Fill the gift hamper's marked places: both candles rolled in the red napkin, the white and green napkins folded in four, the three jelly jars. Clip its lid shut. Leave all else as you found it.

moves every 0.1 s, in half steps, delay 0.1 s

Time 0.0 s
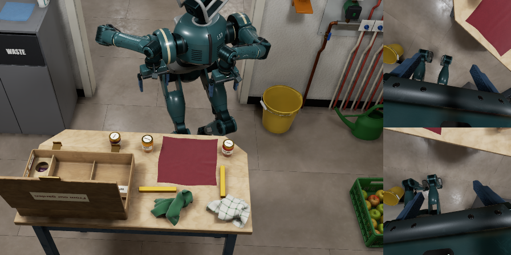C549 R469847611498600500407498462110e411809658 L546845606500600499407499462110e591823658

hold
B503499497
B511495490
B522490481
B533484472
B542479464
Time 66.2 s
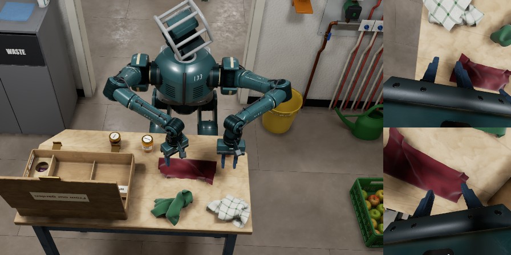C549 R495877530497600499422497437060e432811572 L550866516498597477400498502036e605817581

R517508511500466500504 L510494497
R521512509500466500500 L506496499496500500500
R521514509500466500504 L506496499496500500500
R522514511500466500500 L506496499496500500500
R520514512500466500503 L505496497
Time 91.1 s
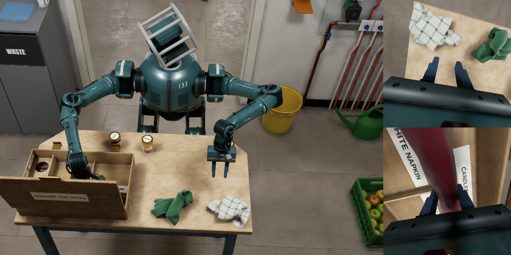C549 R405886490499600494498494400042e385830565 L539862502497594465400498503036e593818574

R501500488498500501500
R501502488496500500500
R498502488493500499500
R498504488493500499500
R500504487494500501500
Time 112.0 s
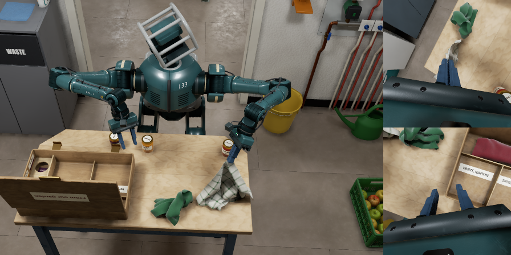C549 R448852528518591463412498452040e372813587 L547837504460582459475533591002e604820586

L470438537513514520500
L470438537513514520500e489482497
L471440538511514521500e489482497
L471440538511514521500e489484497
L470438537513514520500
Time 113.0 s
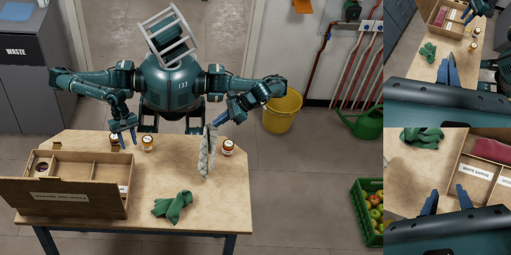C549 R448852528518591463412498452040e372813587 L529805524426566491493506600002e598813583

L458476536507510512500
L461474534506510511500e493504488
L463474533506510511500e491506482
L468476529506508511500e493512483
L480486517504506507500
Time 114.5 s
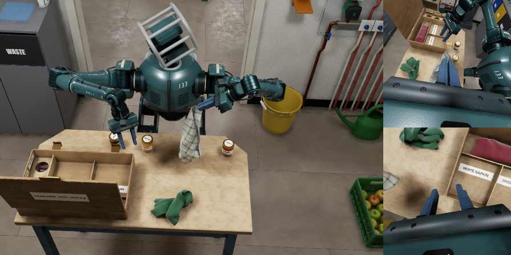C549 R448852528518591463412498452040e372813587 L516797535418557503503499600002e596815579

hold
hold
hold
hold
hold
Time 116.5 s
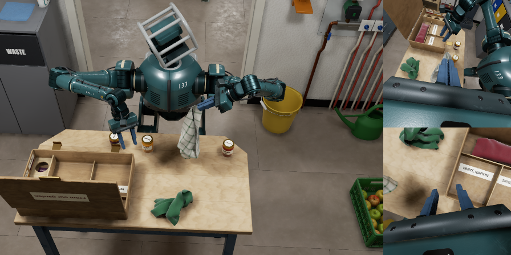C549 R448852528518591463412498452040e372813587 L516797535418557503503499600002e596815579

hold
hold
hold
hold
hold
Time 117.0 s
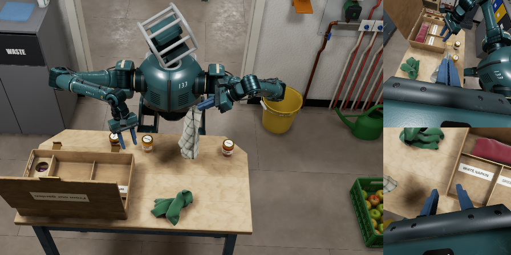C549 R448852528518591463412498452040e372813587 L516797535418557503503499600002e596815579

hold
hold
hold
hold
hold
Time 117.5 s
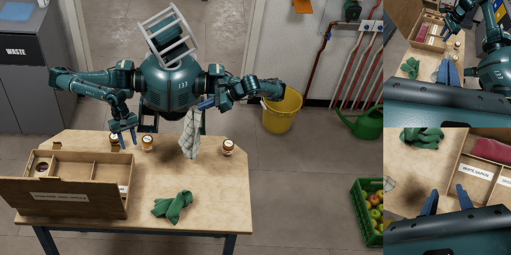C549 R448852528518591463412498452040e372813587 L516797535418557503503499600002e596815579

hold
hold
hold
hold
hold
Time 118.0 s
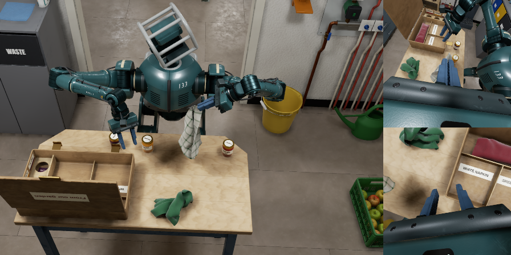C549 R448852528518591463412498452040e372813587 L516797535418557503503499600002e596815579

hold
hold
hold
hold
hold
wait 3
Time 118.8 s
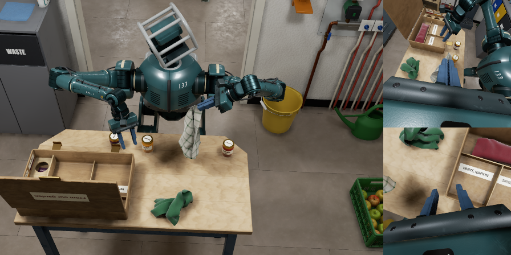C549 R448852528518591463412498452040e372813587 L516797535418557503503499600002e596815579

hold
hold
hold
R511502499495488491503 L498498501501488502500
R519502497492478484500 L498496501501476502500
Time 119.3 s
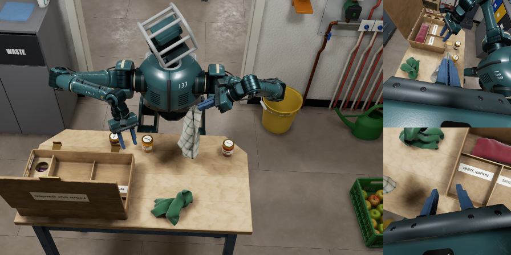C549 R448852528518591463412498452040e372813587 L516797535418557503503499600002e596815579

R521502498489474483500 L497494499500472500500
R523504497489474483494 L499496498500474500500
R523504497490474481500 L499498498500474500500
R521502498490474481493 L499498498500472500500
R520502499488474482500 L497496499500472500500
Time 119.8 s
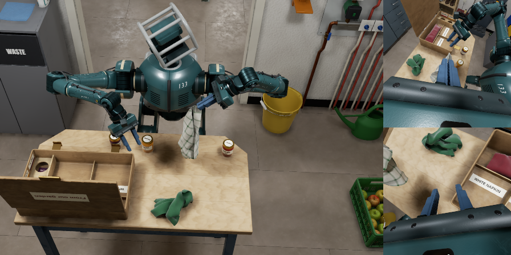C549 R455852528541583462426505433037e367821588 L515796535419557483479499598002e600814584

R518502500489474483500 L497496499500472500500e507486526
R519502501491474482500e488524507 L500496500500472500500
R521502500490474481500 L501496502500472500500
R521502500488474482500 L500498500500472500500
R519502501489474483503 L499498498500472500500
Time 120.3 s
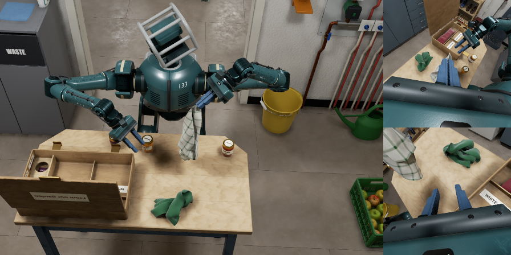C549 R461852528565569467448508415035e363830589 L515795535428557461452499588002e602810591

R519500501491474482500 L501498497500472500500
R519502501490474481495 L502498499500474500500
R517502502488474482500 L500498500500474500500
R518500504489474483500 L500496500500472500500
R518500504491474482500 L500496500500472500500
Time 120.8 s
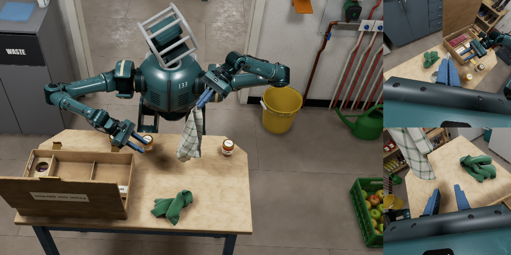C549 R465852529580555478470506405032e362837588 L515795535438556445433499574002e602807594

R518502504490474481500 L501496502500472500500
R517504502488474482500 L501498502500472500500
R517502502489476483500e512524480 L501498502500474500500
R510502502494486489503 L503500501500484500500e495492498
hold
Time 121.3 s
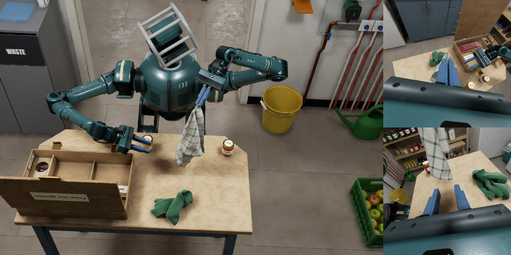C549 R470853530592539494494500400032e364845583 L515794535455556431416499554002e599802598

R500500500500500500495
hold
hold
hold
hold
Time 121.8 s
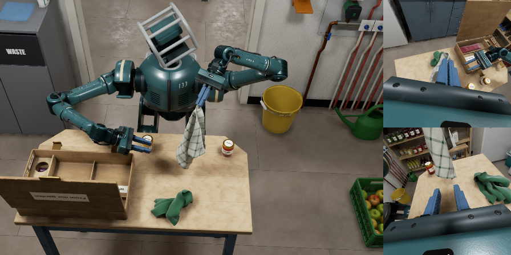C549 R470853530592538496496499400030e365846583 L516794535456556430415499552002e599802597

hold
hold
hold
hold
hold
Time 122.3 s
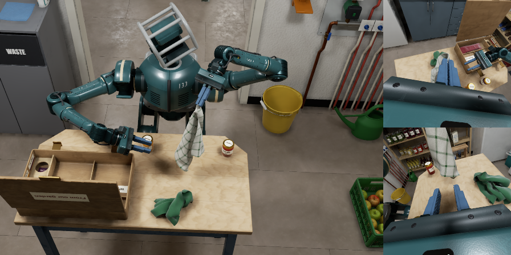C549 R470853530592538496496499400030e365846583 L516794535456556430415499553002e599802597

hold
hold
hold
hold
hold
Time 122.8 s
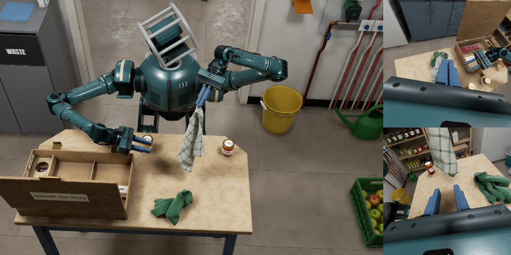C549 R470853530592538496496499400030e365846583 L515794535456556430415499553002e599802597

hold
hold
hold
hold
hold
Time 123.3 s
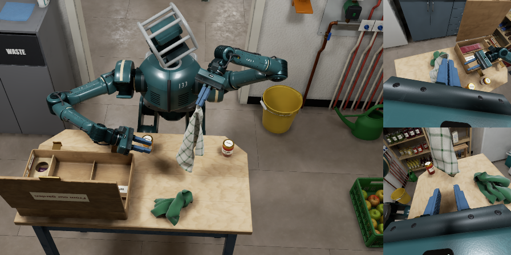C549 R470853530592538496496499400030e365846583 L515794535456556430415499553002e599802597

hold
hold
hold
hold
hold
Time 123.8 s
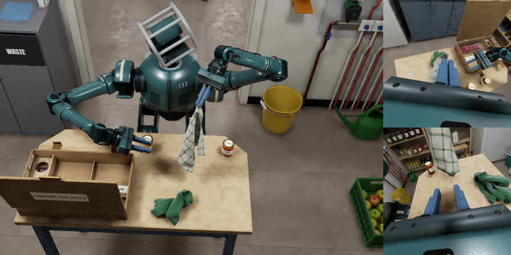C549 R470853530592538496496499400030e365846583 L516794535456556430415499553002e599802597

hold
hold
hold
hold
hold
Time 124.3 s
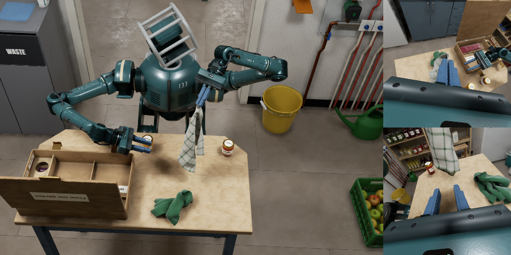C549 R470853530592538496496499400030e365846583 L516794535456556430415499553002e599802597

hold
hold
hold
hold
hold
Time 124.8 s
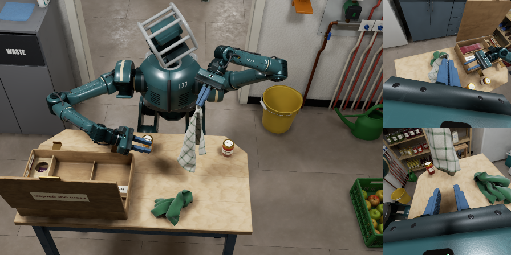C549 R470853530592538496496499400030e365846583 L516794535456556430415499553002e599802597

hold
hold
hold
hold
hold
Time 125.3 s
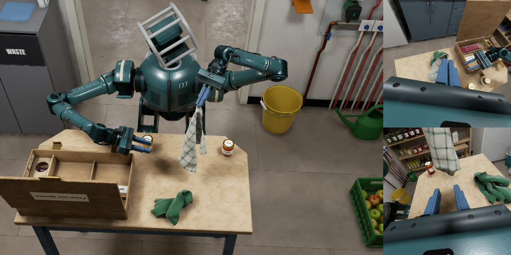C549 R470853530592538496496499400030e365846583 L516794535456556430415499553002e599802597

hold
hold
hold
hold
hold
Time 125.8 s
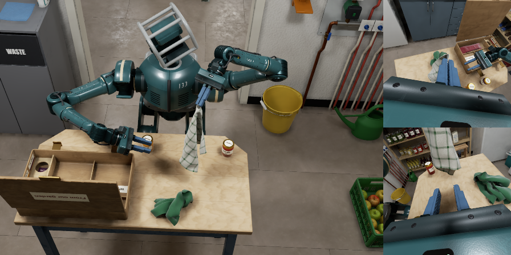C549 R470853530592538496496499400030e365846583 L516794535456556430415499553002e599802597

hold
hold
hold
hold
hold
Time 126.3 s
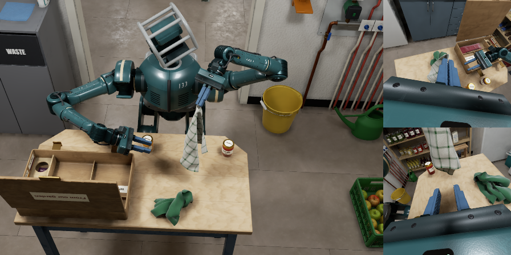C549 R470853530592538496496499400030e365846583 L516794535456556430415499553002e599802597

hold
hold
hold
hold
hold
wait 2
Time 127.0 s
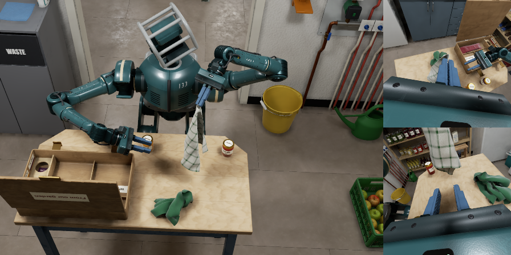C549 R470853530592538496496499400030e365846583 L516794535456556430415499553002e599802597

hold
hold
hold
hold
hold
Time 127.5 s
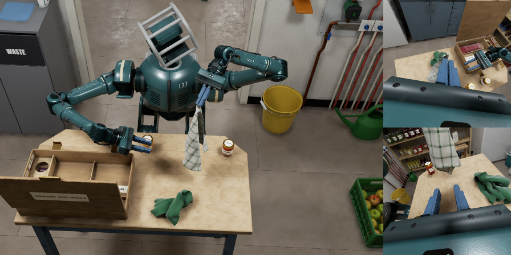C549 R470853530592538496496499400030e365846583 L516794535456556430415499553002e599802597

hold
hold
hold
hold
hold
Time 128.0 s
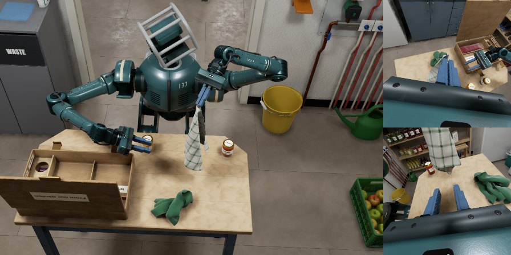C549 R470853530592538496496499400030e365846583 L516794535456556430415499553002e599802597

hold
hold
hold
hold
hold
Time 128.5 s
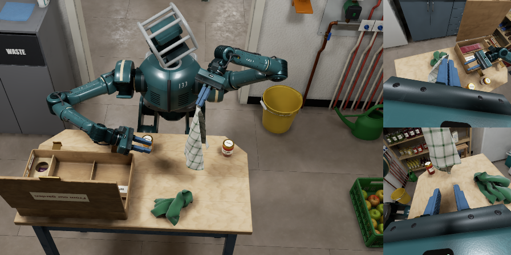C549 R470853530592538496496499400030e365846583 L516794535456556430415499553002e599802597

hold
hold
hold
hold
hold
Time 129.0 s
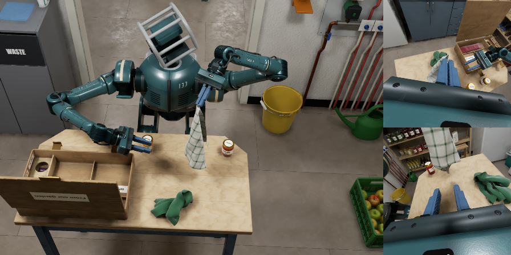C549 R470853530592538496496499400030e365846583 L516794535456556430415499553002e599802597

hold
hold
hold
hold
hold
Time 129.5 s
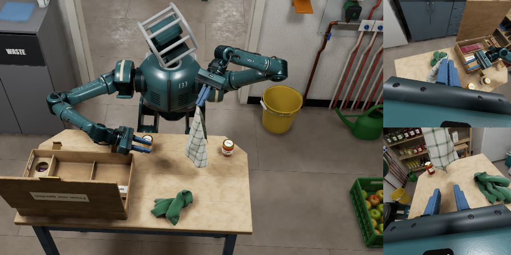C549 R470853530592538496496499400030e365846583 L516794535456556430415499553002e599802597

hold
hold
hold
hold
hold
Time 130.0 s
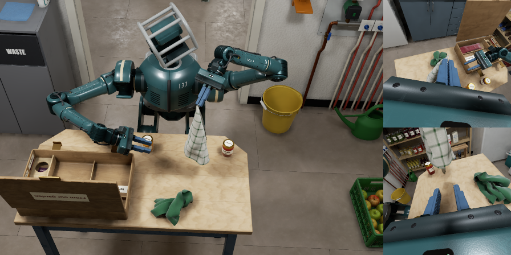C549 R470853530592538496496499400030e365846583 L516794535456556430415499553002e599802597

hold
hold
hold
hold
hold
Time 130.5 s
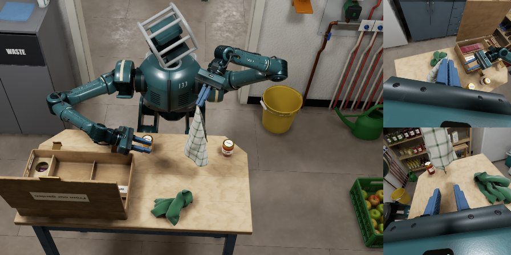C549 R470853530592538496496499400030e365846583 L516794535456556430415499553002e599802597

hold
hold
hold
hold
hold
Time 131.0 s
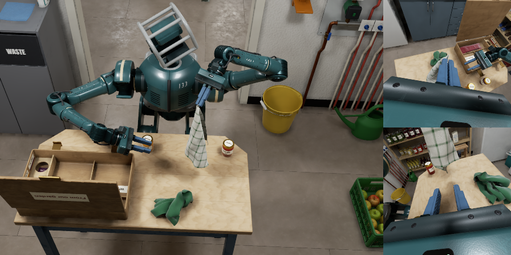C549 R470853530592538496496499400030e365846583 L516794535456556430415499553002e599802597

hold
hold
hold
hold
hold
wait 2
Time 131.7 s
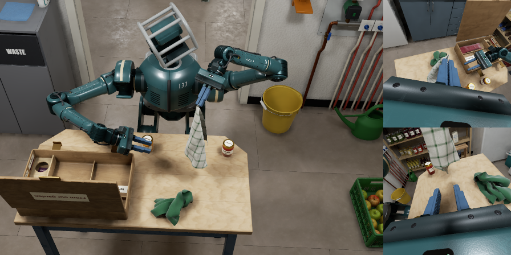C549 R470853530592538496496499400030e365846583 L516794535456556430415499553002e599802597

hold
hold
hold
hold
hold
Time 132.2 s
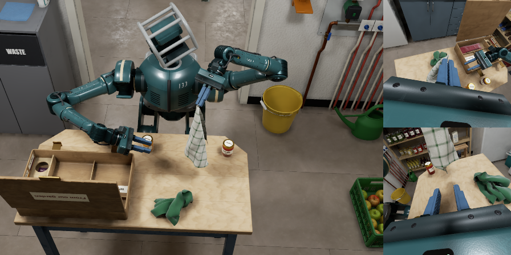C549 R470853530592538496496499400030e365846583 L516794535456556430415499553002e599802597

hold
hold
hold
hold
hold
